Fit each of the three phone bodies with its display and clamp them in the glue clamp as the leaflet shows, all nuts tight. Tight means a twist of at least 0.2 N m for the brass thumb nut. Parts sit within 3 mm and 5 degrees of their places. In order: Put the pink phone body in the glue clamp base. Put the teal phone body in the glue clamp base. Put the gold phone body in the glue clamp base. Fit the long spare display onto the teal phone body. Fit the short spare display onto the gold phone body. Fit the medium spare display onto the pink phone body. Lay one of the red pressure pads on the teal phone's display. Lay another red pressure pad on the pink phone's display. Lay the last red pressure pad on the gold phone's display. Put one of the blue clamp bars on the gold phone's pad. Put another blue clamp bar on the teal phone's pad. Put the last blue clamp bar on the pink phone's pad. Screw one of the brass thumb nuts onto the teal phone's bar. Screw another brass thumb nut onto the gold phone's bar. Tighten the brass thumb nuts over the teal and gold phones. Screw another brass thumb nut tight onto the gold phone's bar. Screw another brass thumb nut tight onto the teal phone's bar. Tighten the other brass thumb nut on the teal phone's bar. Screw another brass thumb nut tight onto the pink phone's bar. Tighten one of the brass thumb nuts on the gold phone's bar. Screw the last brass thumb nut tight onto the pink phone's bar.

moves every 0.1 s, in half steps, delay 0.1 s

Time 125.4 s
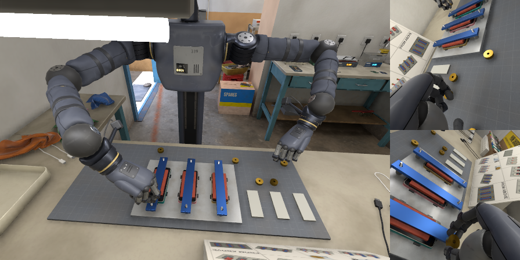C537 R469612324500600500599500484016t515530624i524560626m506563624r490543556l478542551e399556388 L583617368500600499577501564021t517478606i517429608m506457574r490460566l479460559e633543450

R511506498 L521510504501494498500
hold
hold
hold
hold
hold
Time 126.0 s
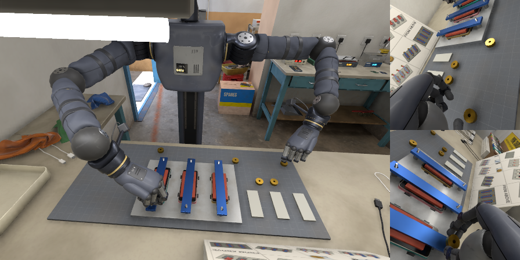C537 R472613323500600499599500485016t515530624i524560626m506563624r490543556l478542551e401557387 L589619369500600500573500568021t517478606i517429608m506457574r490460566l479460559e633542453

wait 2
R500500500502500501500 Lt500500501i500499502m500500501
Lt500505509i500492511m499499512
Lt501516516i501479517m498489532
Lt501527515i505472513m499460546
Lt501527507i505480505m501441536
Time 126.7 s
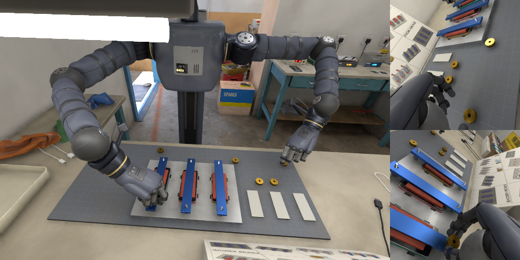C537 R472613323500600500599500485016t515530624i524560626m506563624r490543556l478542551e402557387 L589619369500600500573500568043t518489620i517411624m505452599r490460566l479460559e633542453

L499498502t498516501i506492500m502457516
Lt497507498i503496499m502475501
Li502497499m500490499
L500500500
Lt499492501i500505501m500505500
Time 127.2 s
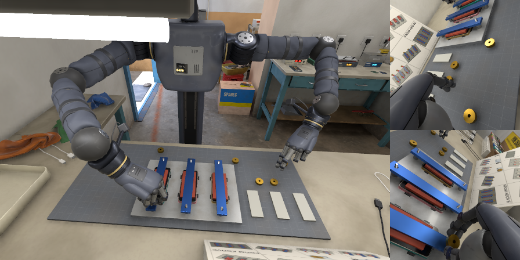C537 R472613323500600500599500485016t515530624i524560626m506563624r490543556l478542551e402557387 L589619369500600500573500568096t516511623i524395624m506395625r490460566l479460559e633542453

R497502501 L500502500t500483502i500512501m500512500
R497504501t501516495i499493498m500493498 L499506502t500484501i500511500m500512500
R496508500 L499508502t500487500i500507499m500512500
R498508499 L499506502t500488500i500508499m500512500
R498508499 L500506500t500486500i500511500m500512500
